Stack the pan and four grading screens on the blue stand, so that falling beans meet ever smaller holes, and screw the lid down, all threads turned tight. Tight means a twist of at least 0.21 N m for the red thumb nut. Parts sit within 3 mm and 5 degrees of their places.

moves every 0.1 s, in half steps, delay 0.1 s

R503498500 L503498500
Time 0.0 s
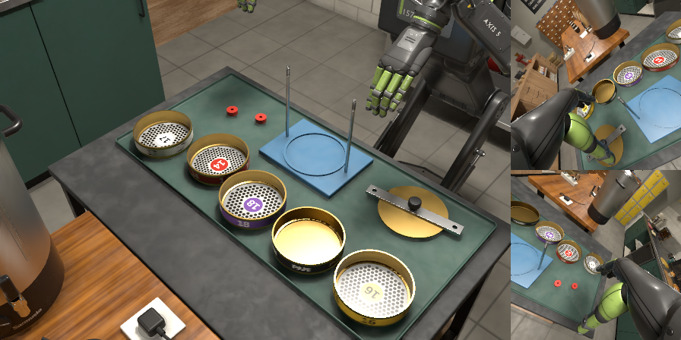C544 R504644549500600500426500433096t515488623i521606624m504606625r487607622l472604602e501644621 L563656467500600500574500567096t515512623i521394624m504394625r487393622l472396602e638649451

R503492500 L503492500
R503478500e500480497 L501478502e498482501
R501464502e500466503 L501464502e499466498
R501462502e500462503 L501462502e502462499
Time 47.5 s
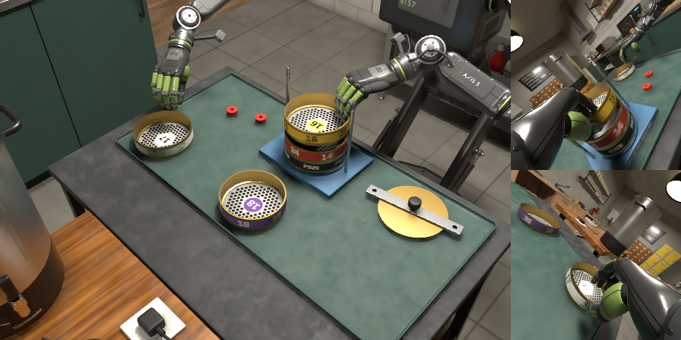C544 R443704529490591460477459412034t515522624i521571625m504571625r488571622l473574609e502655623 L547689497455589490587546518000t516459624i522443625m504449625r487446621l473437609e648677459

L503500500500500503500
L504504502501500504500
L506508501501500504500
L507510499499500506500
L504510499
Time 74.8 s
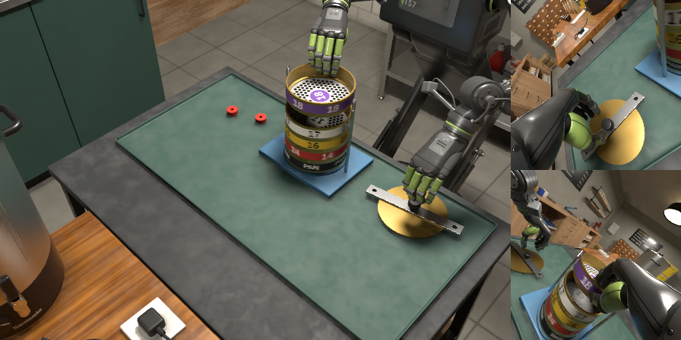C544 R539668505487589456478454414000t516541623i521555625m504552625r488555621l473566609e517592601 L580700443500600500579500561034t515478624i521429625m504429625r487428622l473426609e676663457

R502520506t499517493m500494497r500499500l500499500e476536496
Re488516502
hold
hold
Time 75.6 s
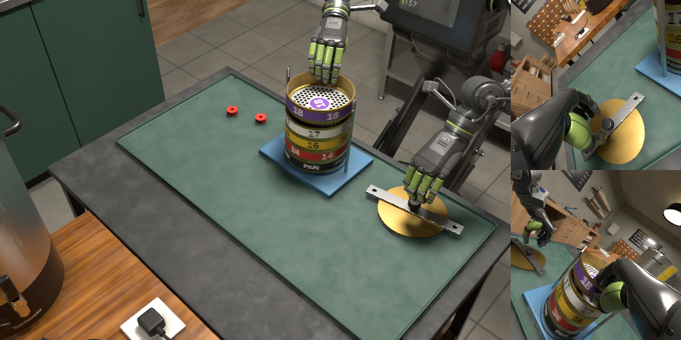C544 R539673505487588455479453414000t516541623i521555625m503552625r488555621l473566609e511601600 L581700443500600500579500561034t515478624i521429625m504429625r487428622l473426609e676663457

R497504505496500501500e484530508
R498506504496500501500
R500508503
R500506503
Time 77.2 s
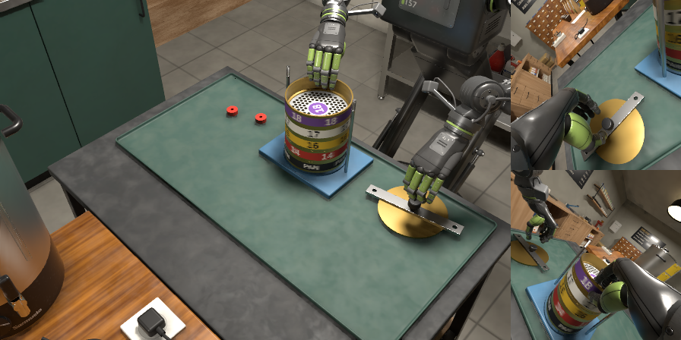C544 R539676505488590457478456413000t516541623i521555625m504552625r487555621l473566609e507609601 L581700443500600500579500561034t515478624i521429625m504429625r487428622l473426609e676663457

hold
R500498503500500500500t499513494i500492497m501495497l500499500 L497514500t500506500i500493500m500494500r500494500l500494500
Rt500504498i500497499m500498499r500499500 L494530499m500493500
Rt500497501i500502501m500502501r500502500l500501500 L494538499
Rt500495501i500504501m499504501r500504500l500504500 L496536501m500498500r500498500l500498500
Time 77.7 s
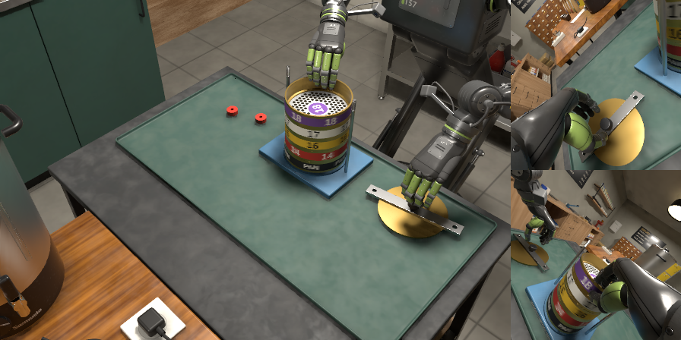C544 R539676505489590457478456413000t516542622i521554624m504552625r487554621l473566609e507608601 L580703442500600500579500561042t515482624i521424625m504424625r487424622l473422609e676665457

Rt500494501i500506500m500506500r500504500 L498530501
Rt500482501i500515500m500514499r500515500l500513500 L503522503
R501500502t500482501i500513500l500509500 L501510502
Rt499489500m500512500l500503500
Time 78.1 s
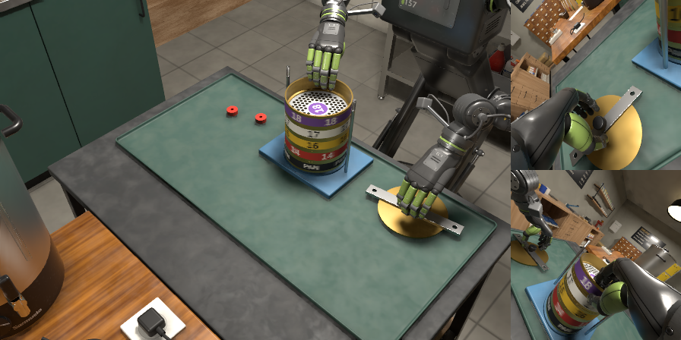C544 R539676505488590457478456413012t516534624i521562625m504559625r487561621l472571609e507608601 L579710442500600500579500561046t515484624i521422625m504422625r487422622l473420609e676667458

Rt499497500l500497500
hold
L501496504
hold
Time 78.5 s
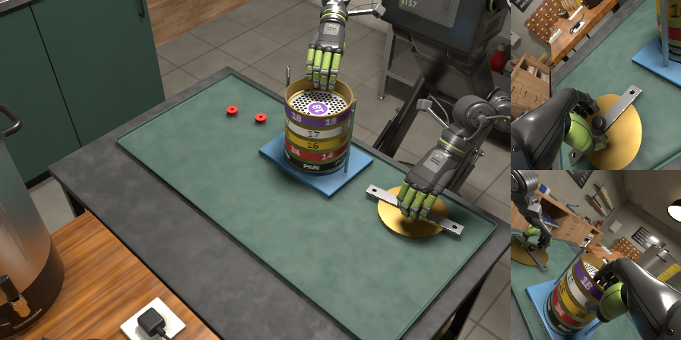C544 R539676505488590457478456413033t515522624i521571625m504570625r487571621l472574609e507609601 L579711442500600500579500561046t515484624i521422625m504422625r487422622l473420609e676667458

R500488503 Lt500495500i500505500m500505500r500505500l500504500
R500470503
R493456511503502500500 Lt500495500i500505500m500505500r500505500l500504500
R482452525506504498500 Lt500496500i500505500m500505500r500505500l500504500
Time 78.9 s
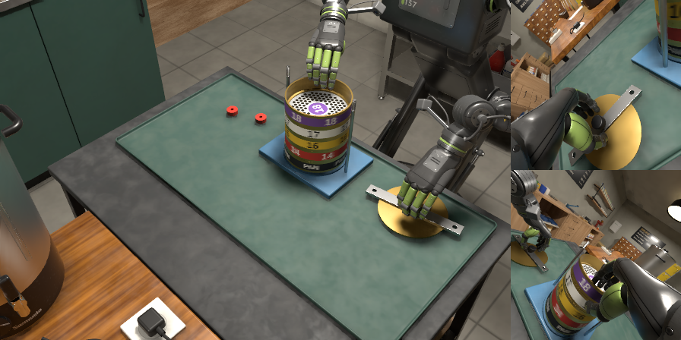C544 R538674505488590457478456413033t515523624i521571625m504571625r487571621l472574609e508607602 L580711442500600500579500561039t515480624i521426625m504426625r487426622l473423609e676667458

R467470542509508495500 Lt500497500i500505500m500505500r500505500l500504500
R453504556515510493500e493512570 Lt500497500i500505500m500505500r500505500l500504500
R441530564518512493500e478550575 Lt500497500i500505500m500505500r500505500l500505500
R435540569516512492500e479566579 Lt500497500i500505500m500505500r500505500l500505500
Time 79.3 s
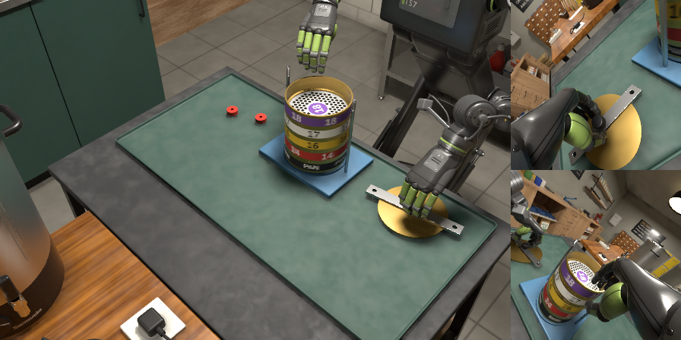C544 R534668511489592462474461412033t515523624i521571625m504571625r487571621l472574609e510603614 L580710442500600500579500561031t515477624i521431625m504431625r487431622l473427609e676667458

R435542566516512492500e485568577 Lt500496500i500506500m500505500r500505500l500505500
R437542562518512493500e490570567 Lt500496500i500500499m500505500r500505500l500505500
R436548552519512492500e495556545 Lt500496500m500501499r500505500l500505500
R431554536519514492500e495538519 Lt500494499i500506499m500502499r500505500l500507500
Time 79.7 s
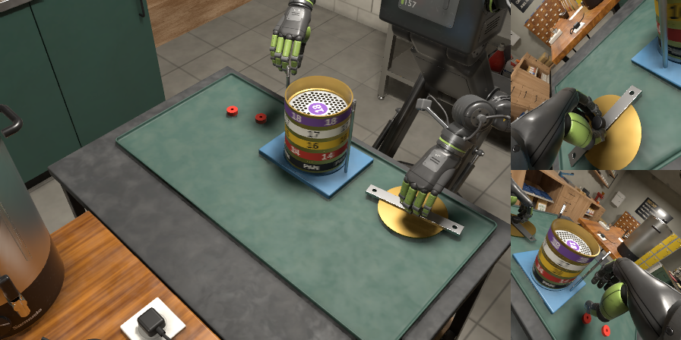C544 R518678527492597477463476410033t515523624i521571625m504571625r487571621l472574609e506618631 L579710442500600500579500561022t515473624i521435626m504436626r487438622l473433609e676667458

R433562513522514492500e489526486 Lt501483495i499513497m500506497
R438570491522514492500 Lt502478493i499516496m501509497
R448572478518512493500 Lt502479493
R460572476513510494500 Lt502478493i499516496m501509497r500502500l500502500
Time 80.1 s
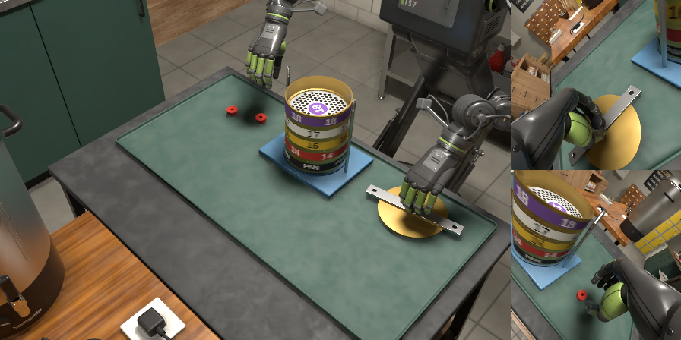C544 R504692532497600493452493412033t515523624i521571625m504571625r487571621l472574609e504624629 L579710442500600500579500561019t515471624i521436626m504437625r487442622l473440609e676667458

R475560482507506496500 Lt502477492i499515495
R491540492 Lt503475491i499516495m500509497
R500520500 Lt503472489i499518493m500510496
R503506503 Lt503471489
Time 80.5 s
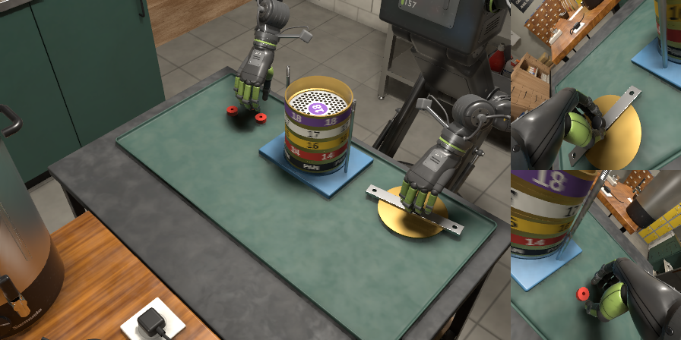C544 R498706528501600500448501414033t515523624i521571625m504571625r487571621l472574609e501628620 L579710442500600500579500561019t515471624i521437626m504437626r487444622l473442609e676667458

Lt503471488
Li499519493m501511495
Lt503469487i498520492
Li498520492
hold
R502498499
hold
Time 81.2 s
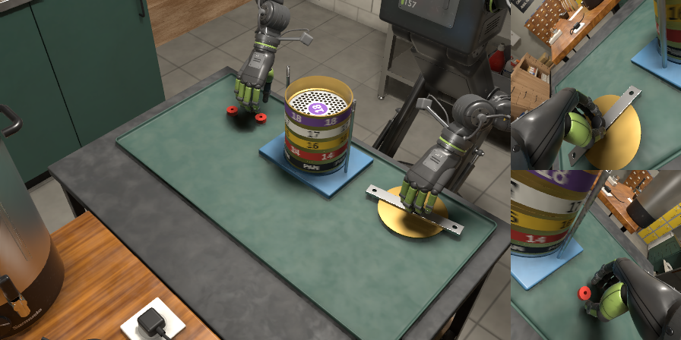C544 R498707528500600500448500414033t515523624i521571625m504571625r487571621l472574609e501629620 L579710442500600500579500561018t515470624i521437626m504437626r487444622l473442609e676667458

hold
hold
L502496499
L502492499
L502482499
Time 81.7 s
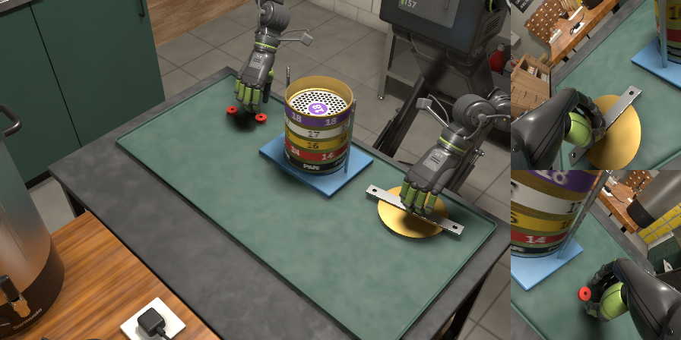C544 R498707528500600500448500414033t515523624i521571625m504571625r487571621l472574609e501629619 L579710442500600500579500561018t515470624i521437626m504437626r487444622l473442609e676667458

L500466500e495484494
L498446504
L497428505
L494414508
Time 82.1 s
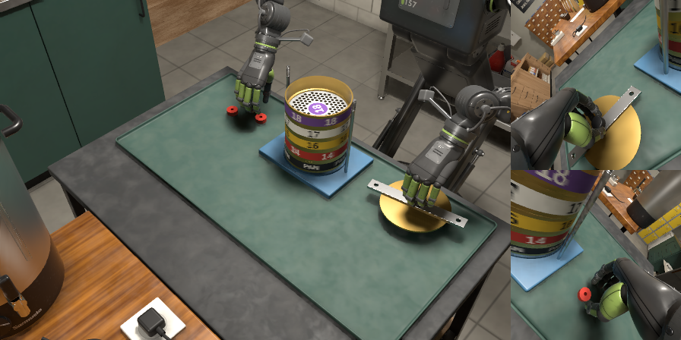C544 R498707527500600500448500414033t515523624i521571625m504571625r487571621l472574609e501629619 L579705442500600500579500561018t515470624i521437626m504437626r487444622l473442609e676665457

L489404512500504500500
L489396514
L489392514500504500500
L488392517500504500500
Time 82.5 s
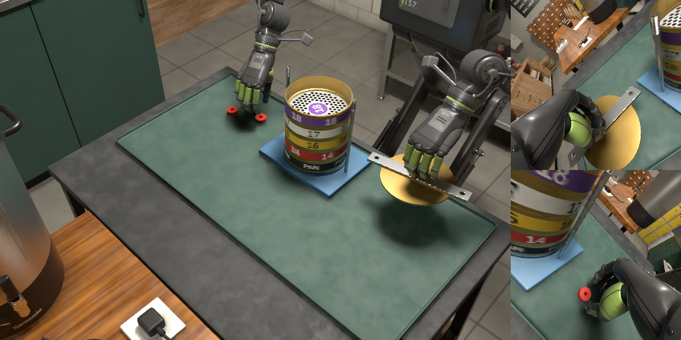C544 R498707528500600500448500414033t515523624i521571625m504571625r487571621l472574609e501629619 L577683444500600500580500559018t515470624i521437626m504437626r487444622l473442609e671660454

L487392519500504500500
L484394518500504500500
L478396518500506500500e439456488
L467406529500506500500e431454492
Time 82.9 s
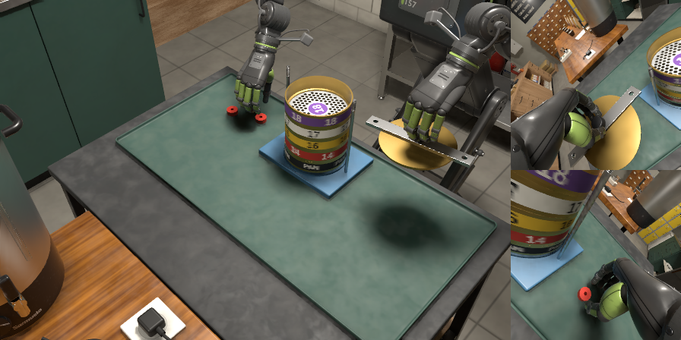C544 R498707528500600500448500414033t515523624i521571625m504571625r487571621l472574609e501629619 L574661447500600500582500557018t515470624i521437626m504437626r487444622l473442609e660653451

L457420543500504500500e422460496
L443444560500504500500e419466502
L430466570500506500500e423456506
L427484575e429464511
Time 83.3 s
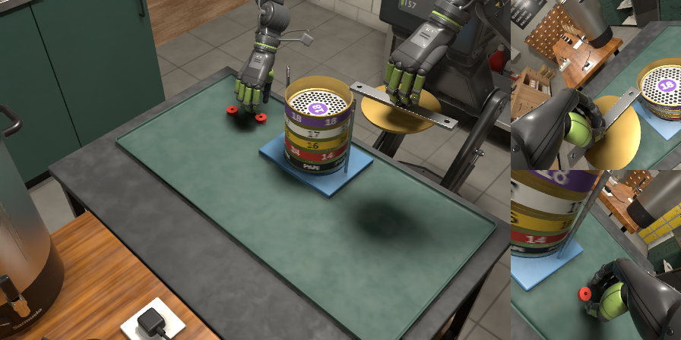C544 R498707528500600500448500414033t515523624i521571625m504571625r487571621l472574609e501629620 L565647455500600500584500554018t515470624i521437626m504437626r487444622l473442609e644644450

L430496575498504501500
L431502574498504501500
L431498574500504500500
L433498573500504500500
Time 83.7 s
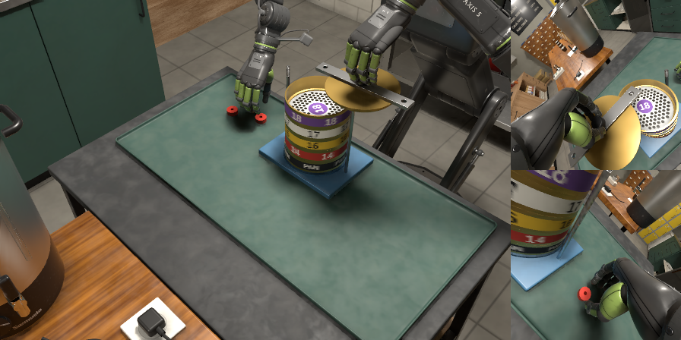C544 R498707528500600500448500414033t515523624i521571625m504571625r487571621l472574609e501629619 L549646471500600500586500551018t515470624i521437626m504437626r487444622l473442609e628639454

L433498570500504503500
L443504560500504503500
L457512548
L474518529500502500500
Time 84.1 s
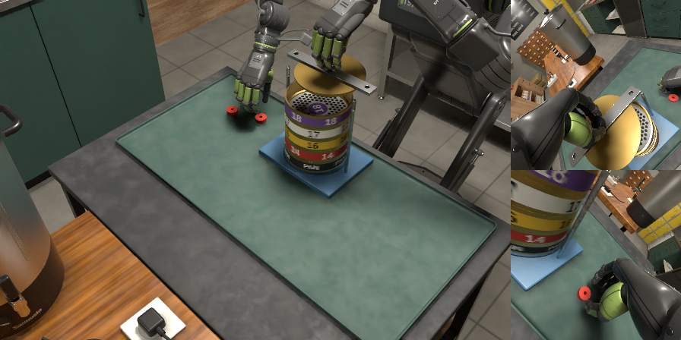C544 R498707528500600500448500414033t515523624i521571625m504571625r487571621l472574609e501629619 L533647487500600500588500548018t515470624i521437626m504437626r487444622l473442609e612637461

L489518514
L500510503
hold
hold
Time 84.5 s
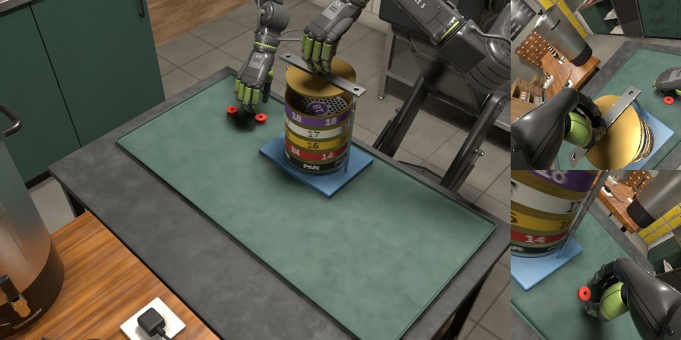C544 R498707528500600500448500414033t515523624i521571625m504571625r487571621l472574609e501629619 L530651490500600500588500548018t515470624i521437626m504437626r487444622l473442609e608639464

hold
L502500499500500503500
L502506496501502504500
L503510495
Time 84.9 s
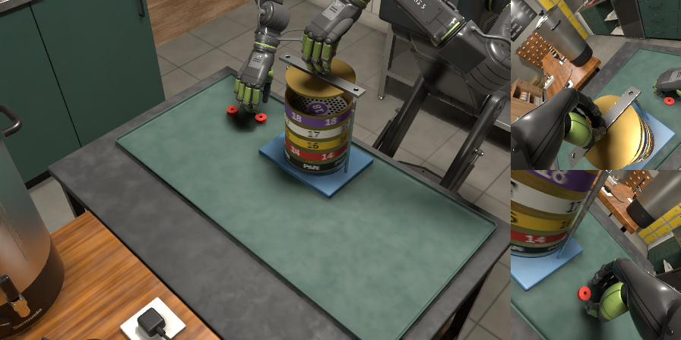C544 R498707528500600500448500414033t515523624i521571625m504571625r487571621l472574609e501629619 L530652490499600500588501548018t515470624i521437626m504437626r487444622l473442609e609639463

L505508496
L504502499501500502500
hold
hold
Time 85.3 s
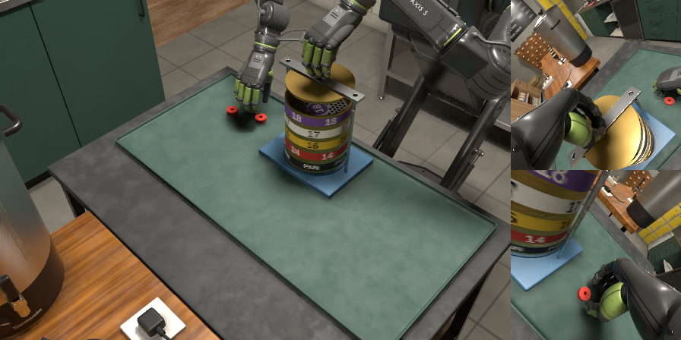C544 R498707528500600500448500414033t515523624i521571625m504571625r487571621l472574609e501629619 L530654489498600501588502547018t515470624i521437626m504437626r487444622l473442609e610641463

hold
hold
L504496499
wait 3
L504496502
L503498503
L503500503
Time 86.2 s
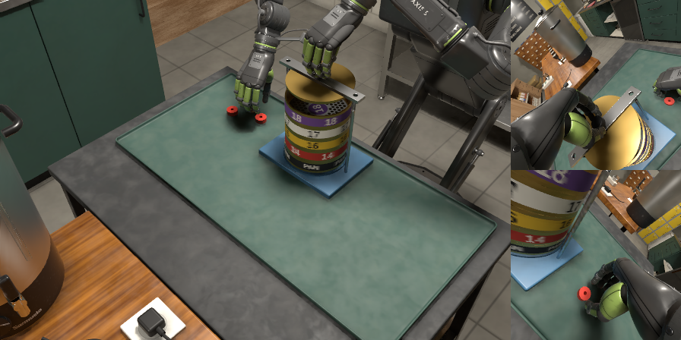C544 R498707528500600500448500414033t515523624i521571625m504571625r487571621l472574609e501629619 L530654489498600501588502547018t515470624i521437626m504437626r487444622l473442609e610641462

L504504502500502500500
L503506500
L503508500
L503508500t504470487m501512494
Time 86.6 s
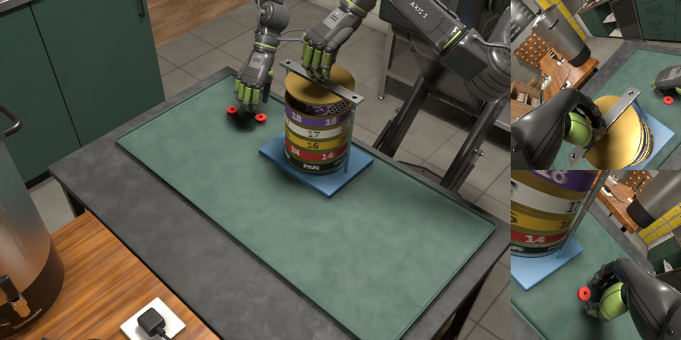C544 R498707528500600500448500414033t515523624i521571625m504571625r487571621l472574609e501629619 L530656489498600501589502546018t515470624i521437626m504437626r487444622l473442609e610642462

L504508499e502498499
L504506499
L504506499
L502506499
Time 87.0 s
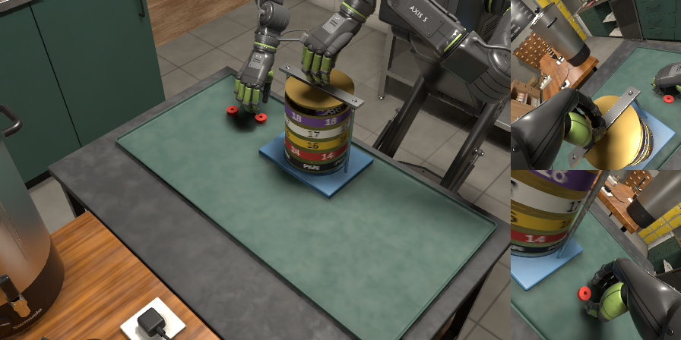C544 R498707528500600500448500414033t515523624i521571625m504571625r487571621l472574609e501629620 L530658489498600501589502546018t515470624i521437626m504437625r487444622l473442609e611643462

L502508499
L502506499
L504506499
L506506501
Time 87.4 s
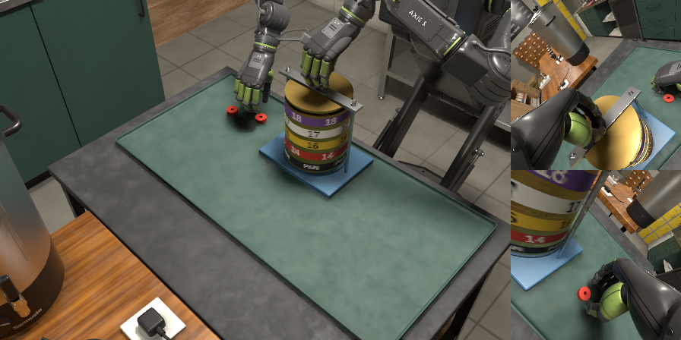C544 R498707528500600500448500414033t515523624i521571625m504571625r487571621l472574609e501629620 L530660489498600501589502546018t515470624i521437626m504437625r487444622l473442609e612645462

L504506502
L504506502
L504504502
L504502502
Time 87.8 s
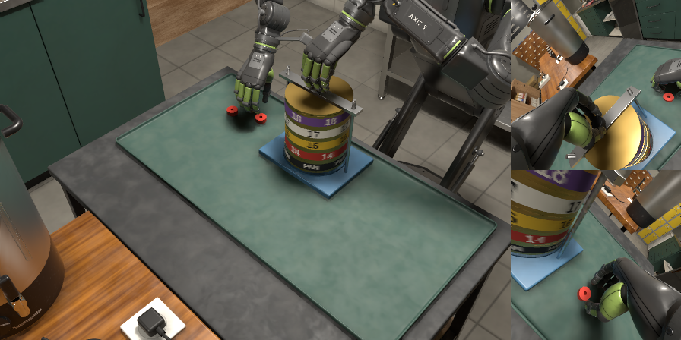C544 R498707528500600500448500414033t515523624i521571625m504571625r487571621l472574609e501629620 L530663489498600501589502546018t515470624i521437626m504437625r487444622l473442609e612646461

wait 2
Rt500499501i500502501
Rt500492502i499510502m500492496r500495498l500498500
Rt500480502i497522502m501476477r501482487l503485495
Rt500471499i495529498m502475462r502471467l506469480
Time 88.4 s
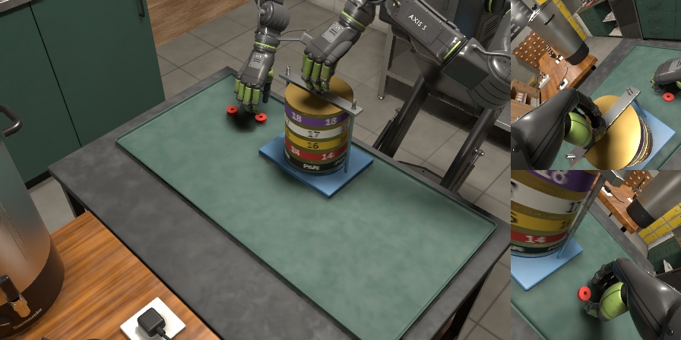C544 R498707528500600500448500414036t515521625i521574626m504569624r487570621l472574609e501629620 L530663489498600501589502546018t515470624i521437626m504437625r487444622l473442609e612646461

Rt500473497i495524496m501484461r502475454l506468462
Ri498514496m500495472r501488461l503482461
Ri498505498m501498489r501498478l501495474
Rm500499494l500500487
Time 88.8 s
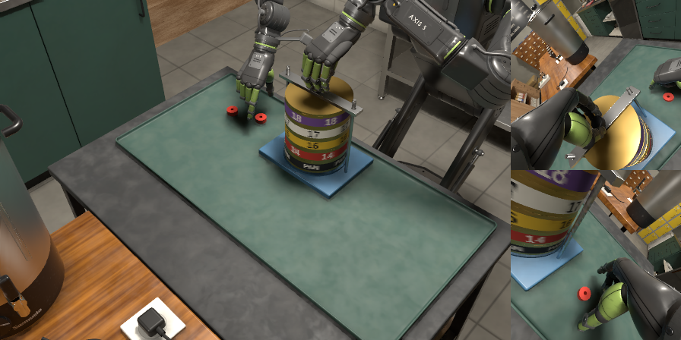C544 R498707528500600500448500414069t515490624i516604624m506544581r490540575l479538574e501629620 L530663489498600501589502546018t515470624i521437626m504437625r487444622l473442609e612646461

Ri499501500l500500494
Rr500500499l500501497
Rl501500498
Rl500500499 L503496500
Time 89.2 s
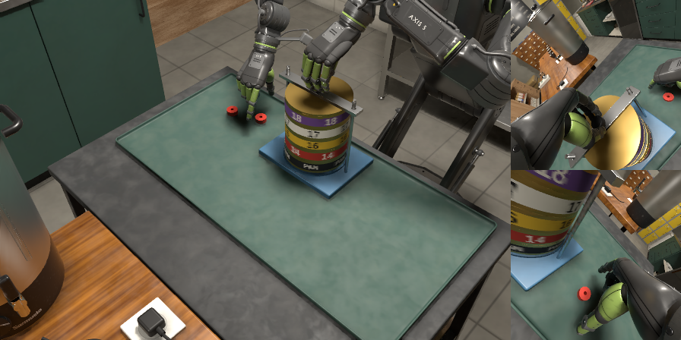C544 R498707528500600500448500414072t515488623i515606623m506543575r490540567l478539561e501629620 L530663489498600501589502546018t515470624i521437626m504437625r487444622l473442609e612646461

hold
Lt502470488
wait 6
R500510497501502502500t500512502i500489502 L503498500t501484495i500510497m500506498
R499524493i500488502 Lt500499500i500501500m500501500
R501532494t500513501i500486501 Lt500502500i500498500m500498500r500498500l500498500
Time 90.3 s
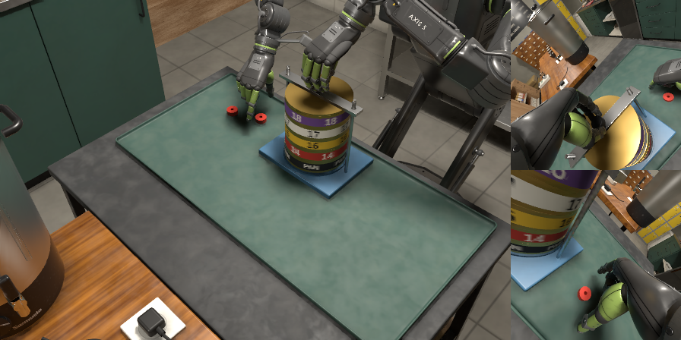C544 R497709527500600500448500415063t515494624i515600625m506543575r490540566l478539560e501629619 L530663489498600501589502546018t515470624i521437626m504437626r487444622l473442609e612646461

R502534499t500510500i500489500 Lt500504500i499496500m500496500r500495500l500495500
R501528502t500509500i500489500 Lt500509499i499490499m500490499r500483500l500486500
R504518502t500510500i500490500 Lt500518500i500482499m500484500r500478500l500480500
R506508501t500509500i500496500 Lt500513500i500486500
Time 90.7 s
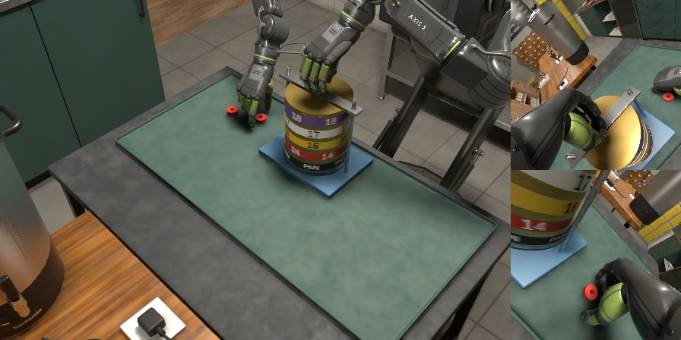C544 R497715527500600500448500415042t515507625i515584626m506543575r490540566l478539560e500634617 L530663489498600501589502546032t515477624i521430626m503430625r487434622l473433610e612646462

Rt500502500i500496500 Lt500507500i500493500m501493500r500490500l500489499
Rt500502500 Ll500495500
Rt500502500
hold
Rt500501499i500497499m500500499r500500499
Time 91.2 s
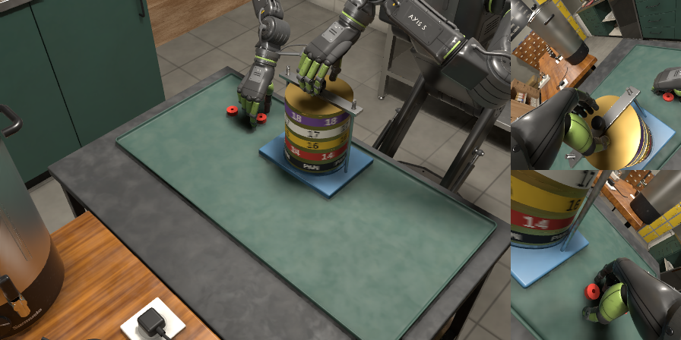C544 R497716527500600500448500415033t515513625i515579626m506543575r490540566l478539560e500635617 L530663489498600501589502546053t515487624i521419625m504420625r487420622l473417610e612646461

Ri500500499
Ri500501500
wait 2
Rt500501500m500500501
hold
Rt500505500i500495500 L503488500
L503472500
Rt500505500i500495500 L511456491500498500500
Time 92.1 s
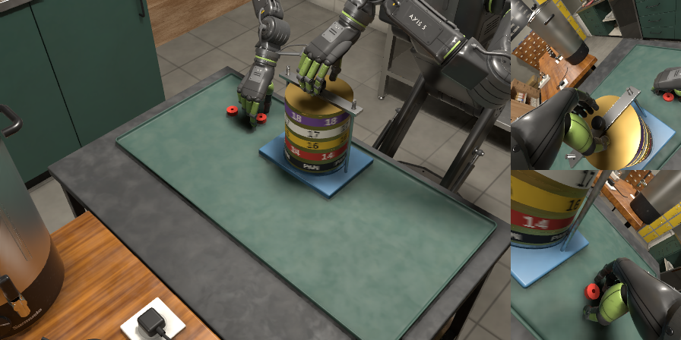C544 R497716527500600500448500415031t515515624i515579625m506543575r490540566l478539560e500635617 L530662489498600501589502546053t515487624i521419625m504420625r487420622l473417610e612646462

Rt500504500i500495500 L525446474
Ri500495500 L545456453500494500500
Rt500503500i500495500 L562484437499492498500
Rt500503500i500495500 L570502427499492498500
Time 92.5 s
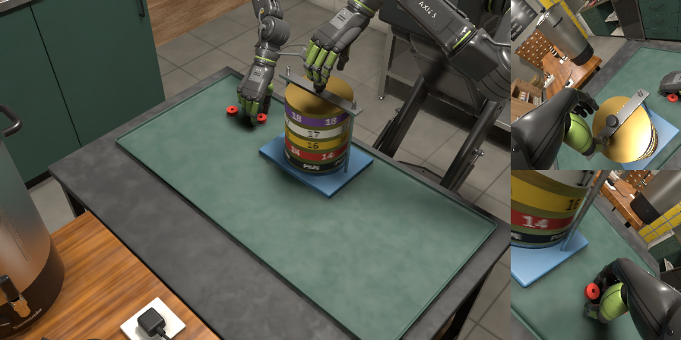C544 R497716527500600500448500415022t515520624i515572626m506543575r490540566l478539560e500635617 L535653484498600500588502548053t515487624i521419625m504420625r487420622l473417610e615641460

Rt500503500i499495500 L569506423500494500500
Rt500503500i500495500 L566504423502494499500
R503498500t500503501i500494500 L568504422500492497500e582508477
Rt500504501i500494500 L569504420499492498500e581504483
